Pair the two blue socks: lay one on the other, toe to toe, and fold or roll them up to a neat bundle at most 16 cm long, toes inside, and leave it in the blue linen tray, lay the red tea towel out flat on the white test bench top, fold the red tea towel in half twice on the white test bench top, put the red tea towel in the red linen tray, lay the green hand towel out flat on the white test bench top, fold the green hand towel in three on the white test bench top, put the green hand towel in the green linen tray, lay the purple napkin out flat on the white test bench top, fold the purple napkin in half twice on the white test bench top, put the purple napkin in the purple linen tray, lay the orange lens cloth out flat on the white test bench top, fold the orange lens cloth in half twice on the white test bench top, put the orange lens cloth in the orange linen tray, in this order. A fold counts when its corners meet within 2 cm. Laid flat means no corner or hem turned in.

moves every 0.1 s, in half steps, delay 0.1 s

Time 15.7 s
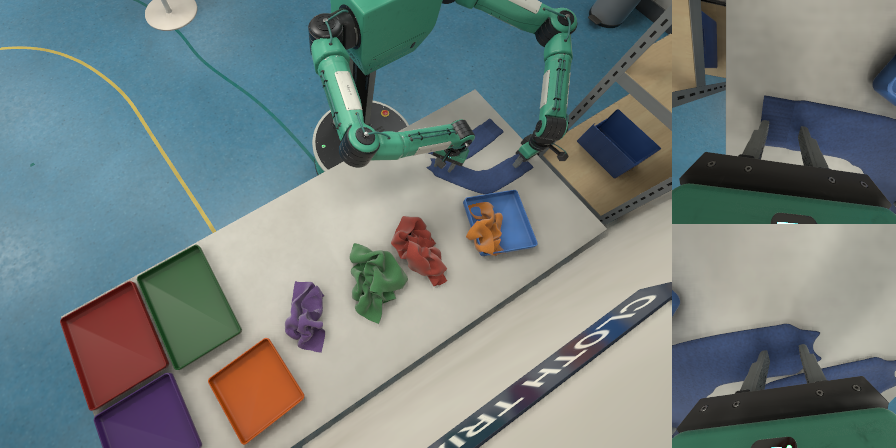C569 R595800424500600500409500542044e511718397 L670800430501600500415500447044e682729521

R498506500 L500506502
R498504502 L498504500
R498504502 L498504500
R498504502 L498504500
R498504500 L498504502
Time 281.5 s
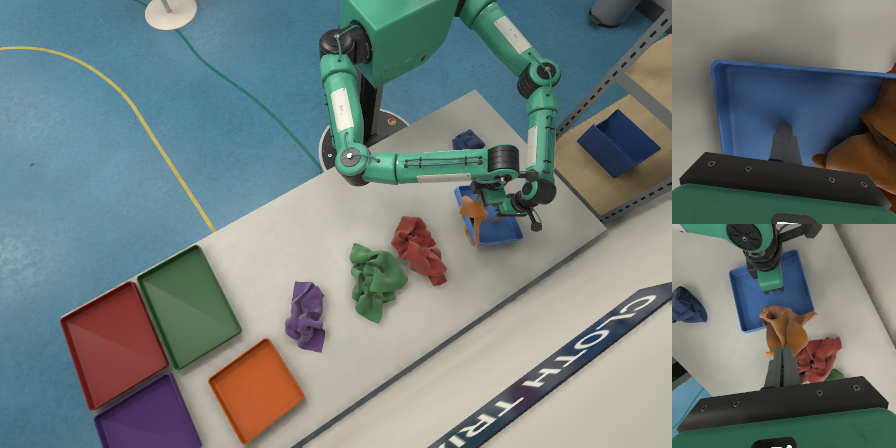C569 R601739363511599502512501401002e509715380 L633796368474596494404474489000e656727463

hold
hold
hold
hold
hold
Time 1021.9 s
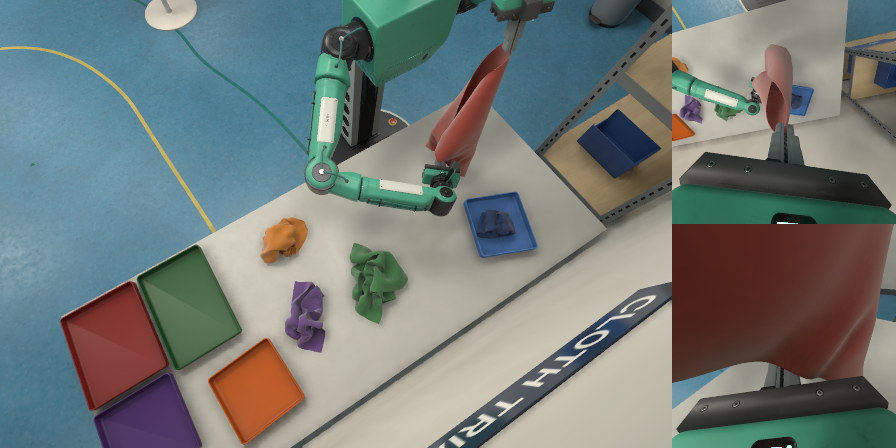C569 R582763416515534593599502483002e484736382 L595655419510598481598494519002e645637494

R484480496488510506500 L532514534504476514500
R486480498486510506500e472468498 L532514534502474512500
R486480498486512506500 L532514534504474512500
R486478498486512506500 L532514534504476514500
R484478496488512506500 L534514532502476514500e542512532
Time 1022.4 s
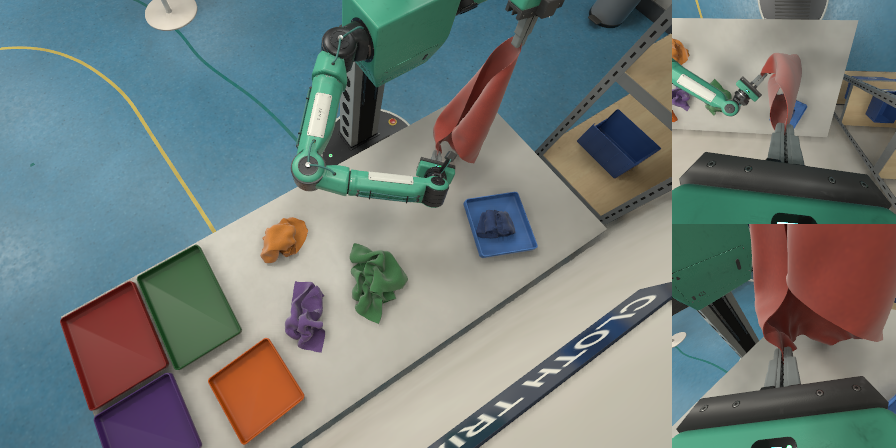C569 R578758415523546586596505472002e475728382 L603659428502599486591504541002e655639502

R484480498488512506500 L534514532502474512500
R484480498486512506500 L532514534504474512500
R484480498486510506500 L532514534504474514500
R486480496488510506500 L532514534502476514500
R486480496488512506500 L534516534502476512500e534516538
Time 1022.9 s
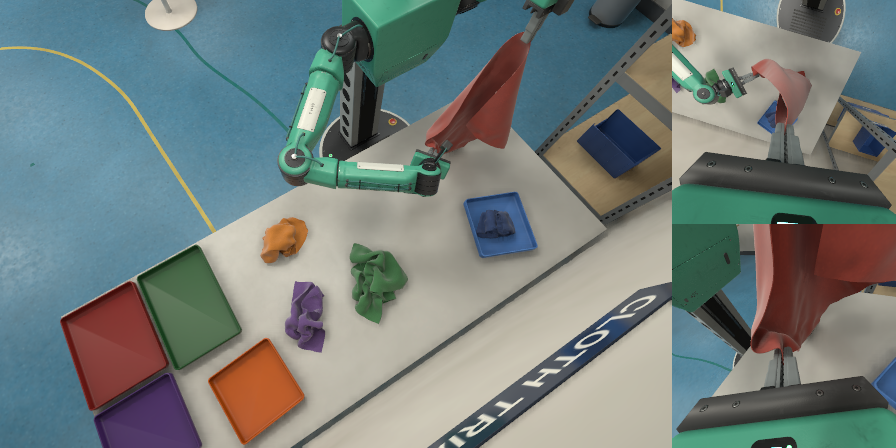C569 R574753413529558576592506461002e465720384 L613664436492599487576514563002e668644513

R484480498486512506500 L532514534504474512500e530516540
R482480498486512506500 L530514532504474514500e530518536
R484478498486510506500 L528514530504476512500
R484478496486510506500 L530518530502476512500
R486478496486512506500 L528520528502474512500
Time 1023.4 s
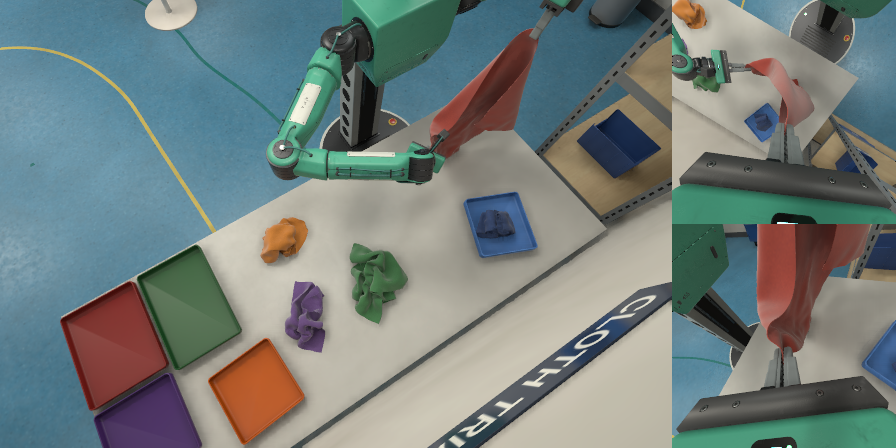C569 R570748412532568566588505452002e460715385 L620668443484598488560519578002e675648522

R486476498488512506500 L526520526504474514500
R484474496488512506500 L522522524504476512500
R484474496486510506500e484472508 L522524520504474512500e520518532
R484474494488510508500 L520524518506474512500e516516532
R486470494488510510500 L518524518506474512500
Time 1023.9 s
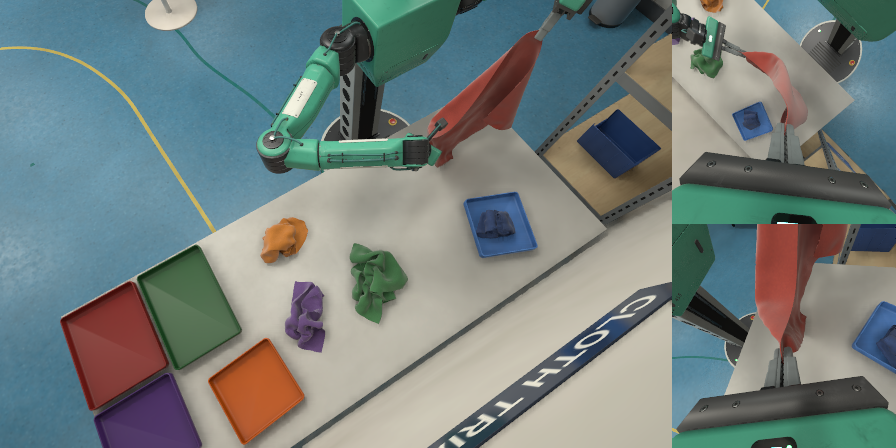C569 R566742410534577554582504443002e455709387 L627674449476596486537522590002e682654532

R486468494488512510500 L516526518506474510500
R486466494488512510500 L516528516506474510500
R486466494490510510500 L514530514506476510500
R486464494490510510500 L514530512504476510500
R486464494490510510500 L514530510504474510500
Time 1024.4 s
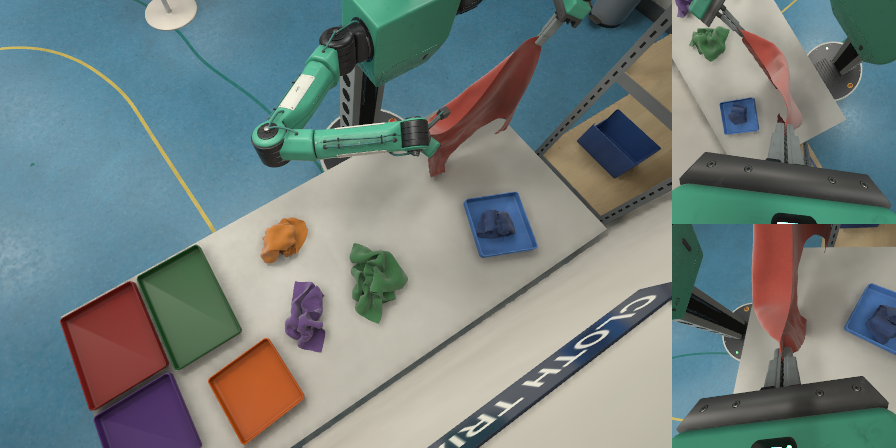C569 R562733408532585542575505434002e453703389 L631682453470594485513520597002e686659539

R484464494488510510500 L512532510506474512500e512518524
R484464494488510510500 L512532510506474512500
R484464494488512510500 L512530510506474510500
R486462494490512510500e504470504 L512532510506474510500
R486462494490510510500 L512532510506474510500
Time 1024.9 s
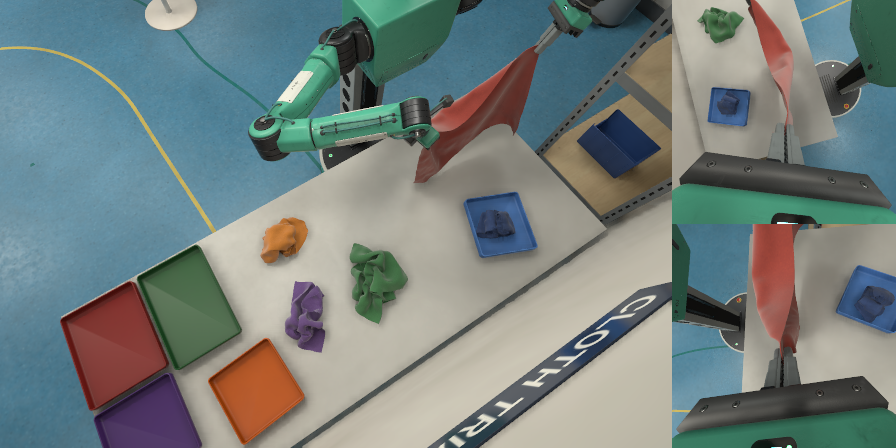C569 R558723406527592529567504426002e452695390 L635692455464591482485514598002e691666548

R486464494490510510500 L512532510504476510500
R486462494488510510500 L512530510504476512500e510520526
R484462492488512510500 L512530510506474512500
R484462494488512510500 L512530510506474510500
R484464494490510512500 L512532510506474510500
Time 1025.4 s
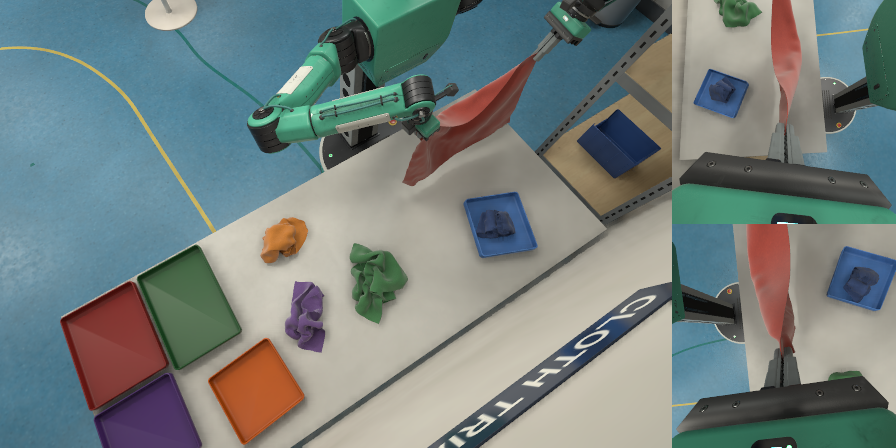C569 R554714403521596518559502420002e453689391 L639700457460589478464507593002e693671553

R486464494490510510500 L512530510506476510500
R490470494492510508500 L510524510504480508500
R492478496494506506500 L506518508502484506500
R494488500496504504500 L502508504
hold
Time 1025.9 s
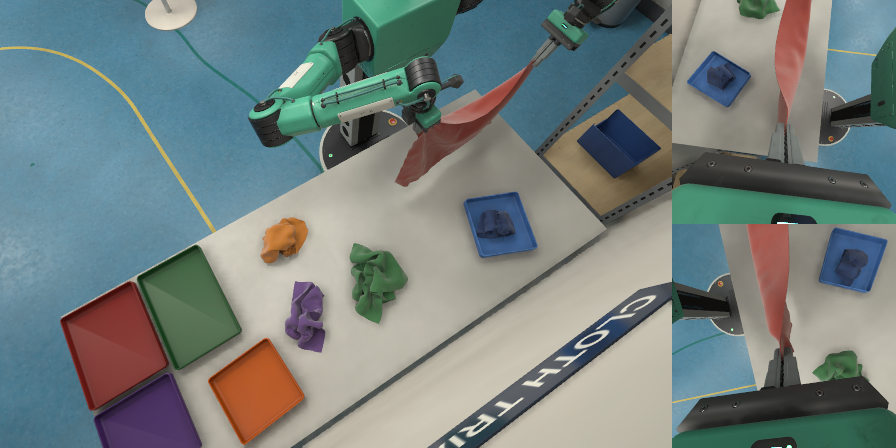C569 R552707402515598510553500415002e456684391 L641707459458587473447500585002e694677559

hold
L498498502
hold
hold
R498500502
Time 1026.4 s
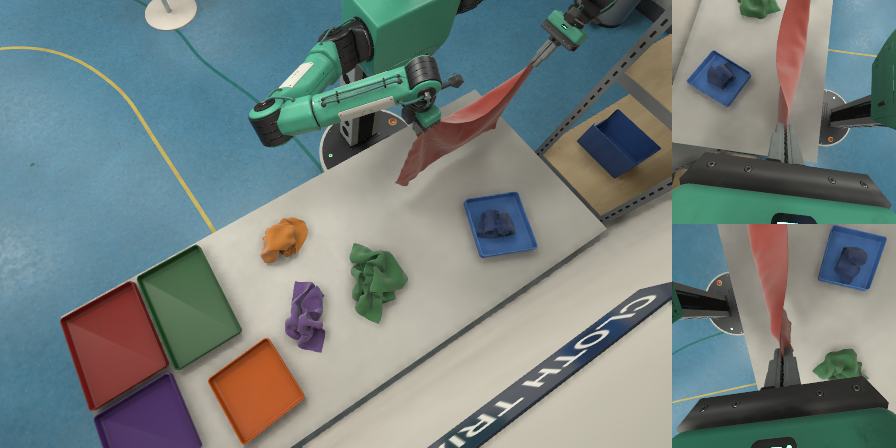C569 R552707402514599509553500415002e456683391 L641707458458587473447500585002e694677560

hold
hold
hold
hold
hold
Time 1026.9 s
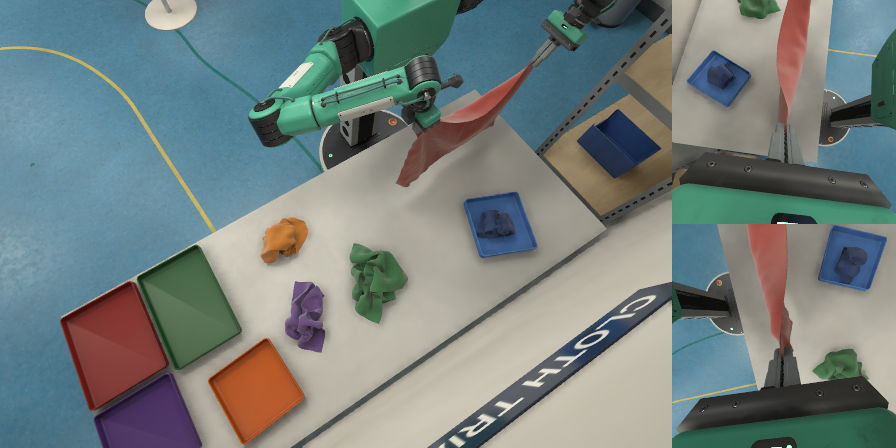C569 R552707402514599509553500415002e456683391 L641707458458587473447500585002e694677560

hold
hold
hold
hold
hold
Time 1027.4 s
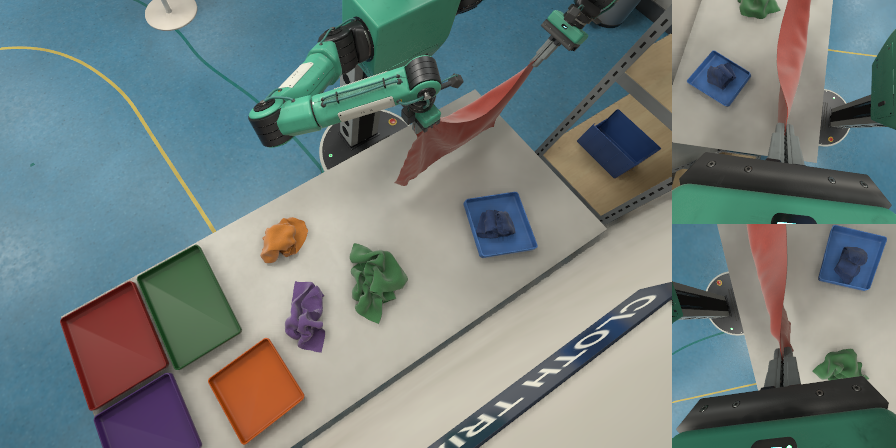C569 R552707402514599509553500415002e456683391 L641707458458587473447500585002e694677560

hold
hold
hold
hold
hold
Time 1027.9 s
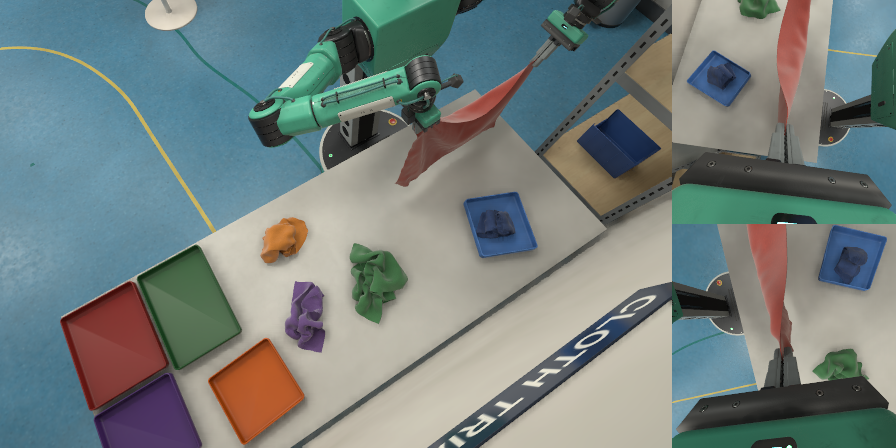C569 R552707402514599509553500415002e456683391 L641707458458587473447500585002e694677560

hold
B493500500
B479499500
B464498500
R490492512498500498500 B453497501
B448497501
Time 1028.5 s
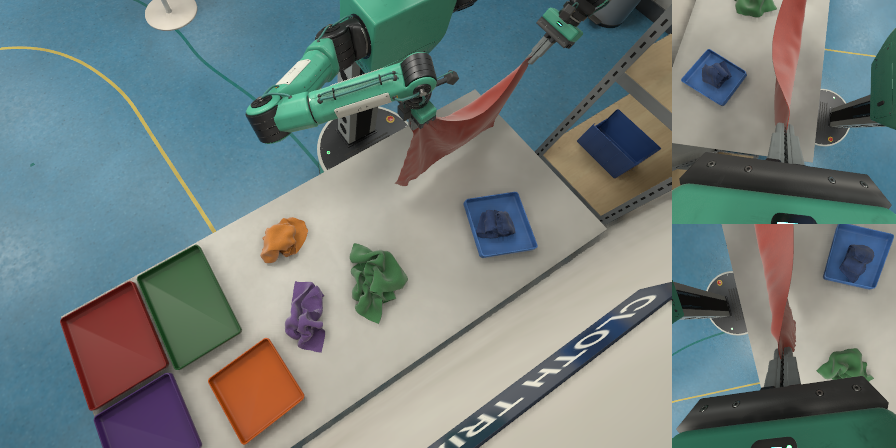C569 R546707410514599509553501415002e448683403 L636707467457587473447500585002e687677571

B451498500
B462498500
B478499500
hold
hold
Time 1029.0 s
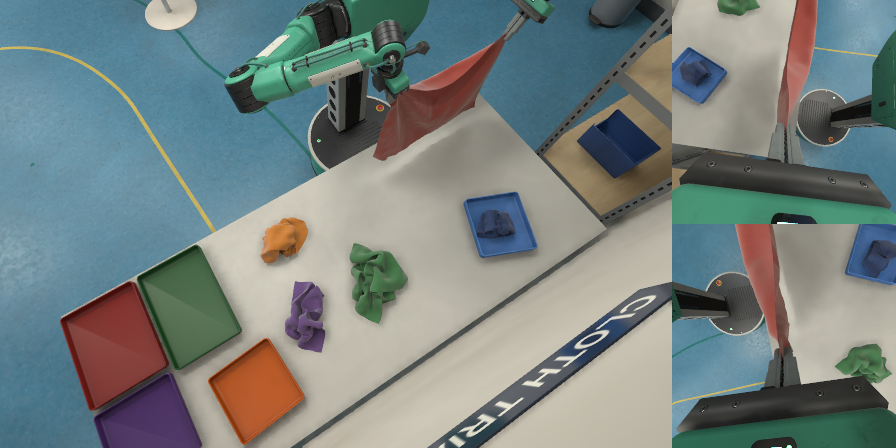C569 R534707427515598509553500415002e439683416 L624707484458587473447501585002e677677584

hold
hold
R492494510
hold
hold
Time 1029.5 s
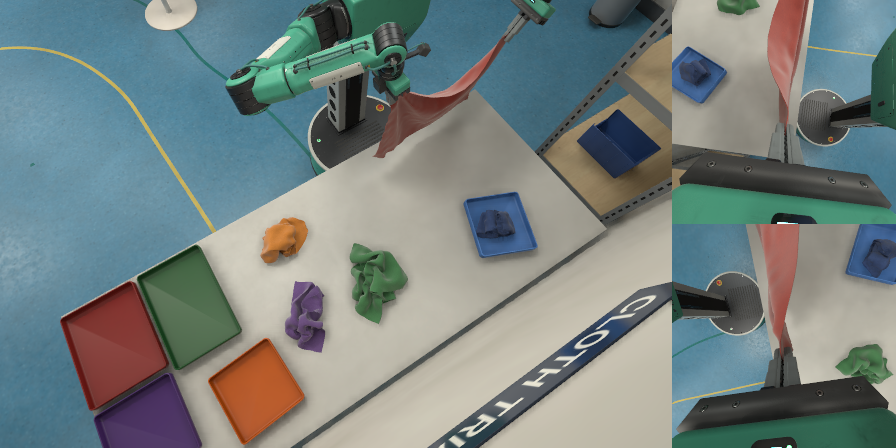C569 R534707427515599509553500415002e438683416 L624707484458587473447501585002e677677584

hold
hold
hold
hold
hold
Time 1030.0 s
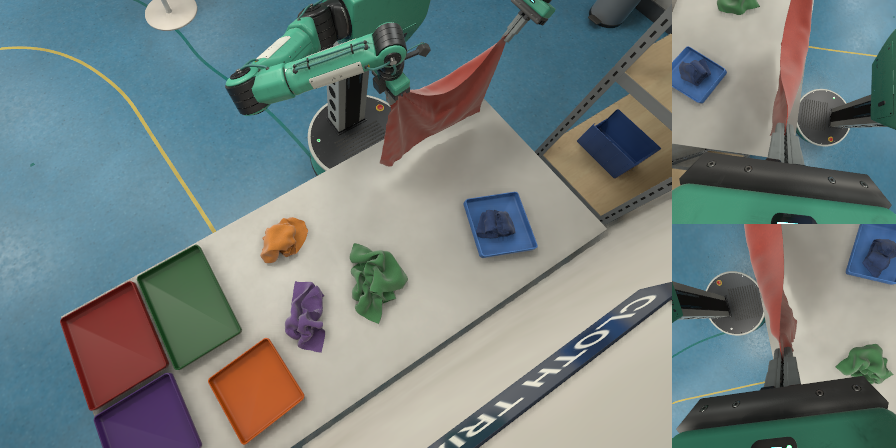C569 R534707426515599509553500415002e439683416 L624707483458587473447500585002e677677584

R498498502 L498498502
hold
hold
hold
hold
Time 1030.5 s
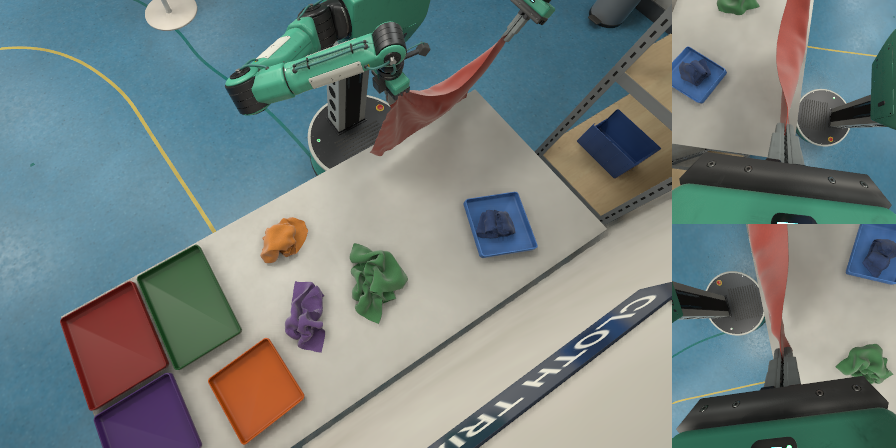C569 R534707426515598509553500415002e438683416 L624707483458587473447500585002e677677584

hold
hold
hold
hold
hold
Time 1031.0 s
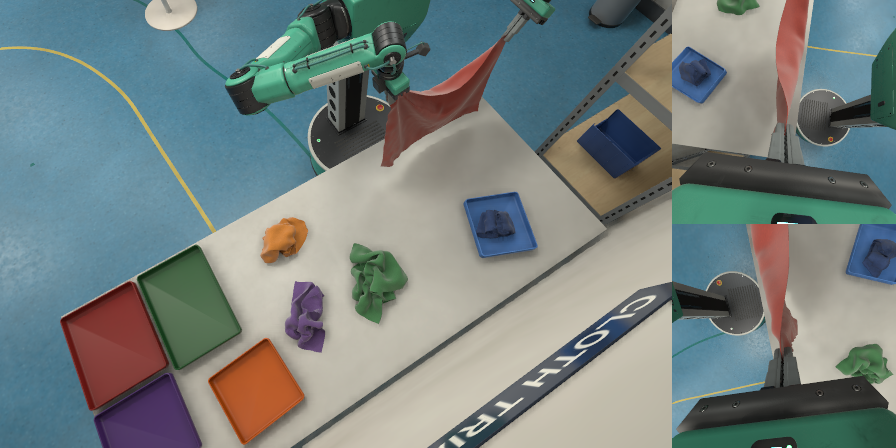C569 R534707426515598509553500415002e438683416 L624707483458587473447500585002e677677584

hold
hold
hold
hold
hold
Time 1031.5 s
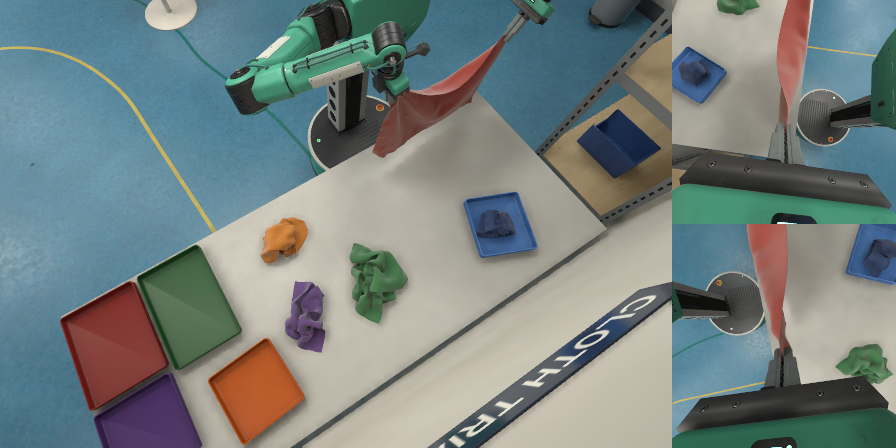C569 R534707426515598509553500415002e438683416 L624707483458587473447500585002e677677584

hold
hold
hold
hold
hold
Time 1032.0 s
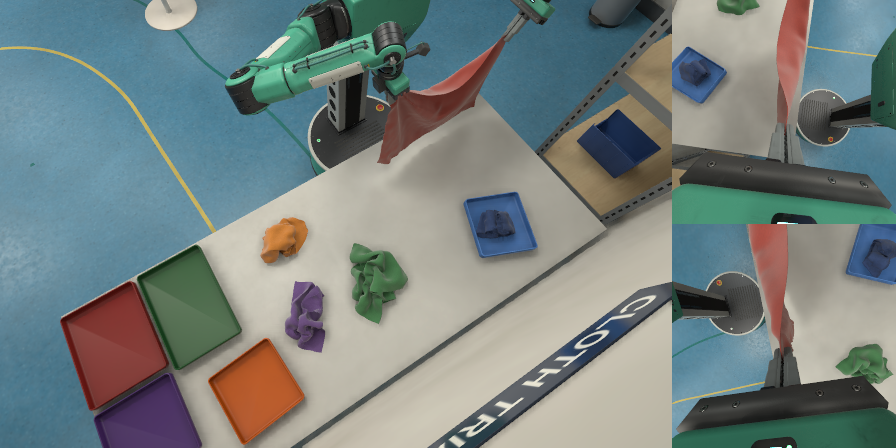C569 R534707426515598509553500415002e438683416 L624707483458587473447500585002e677677584

hold
hold
hold
hold
hold
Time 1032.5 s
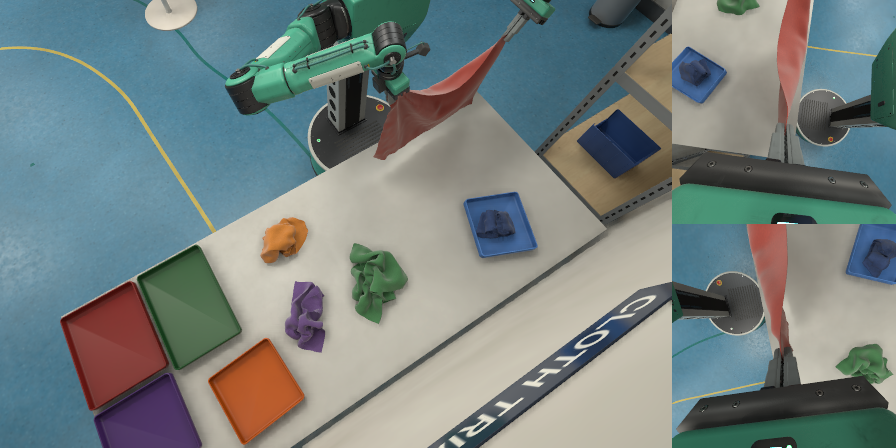C569 R534707426515598509553500415002e438683416 L624707483458587473447500585002e677677584

hold
hold
hold
hold
hold
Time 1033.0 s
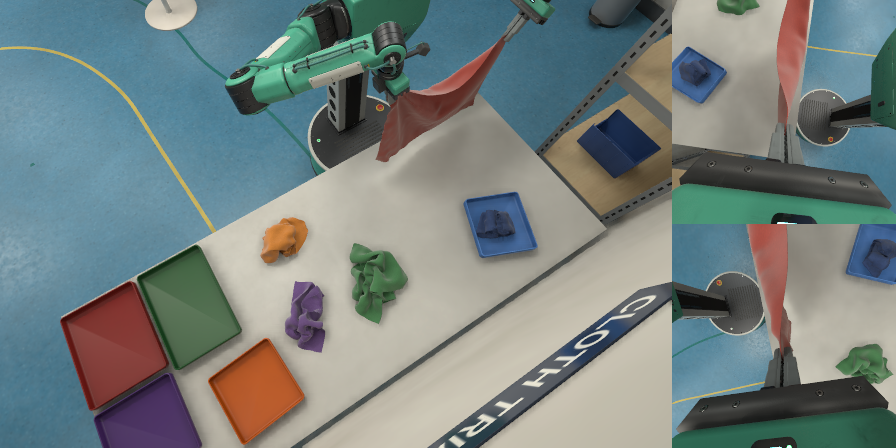C569 R534707426515598509553500415002e438683416 L624707483458587473447500585002e677677584

hold
hold
hold
hold
hold
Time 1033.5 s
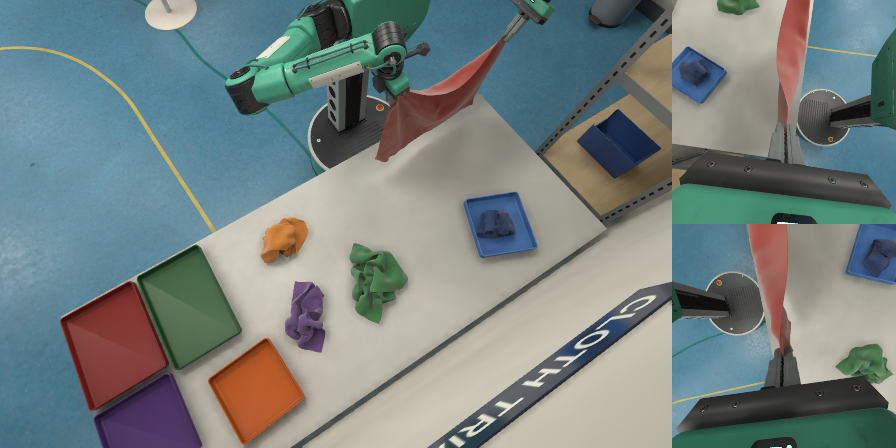C569 R534707426515598509553500415002e438683416 L624707483458587473447500585002e677677584

hold
hold
R494506510502500502500 L496506510502500502500
R486516520504500504500 L490516520506500502500
R480526528508500506500 L486526532510500504500
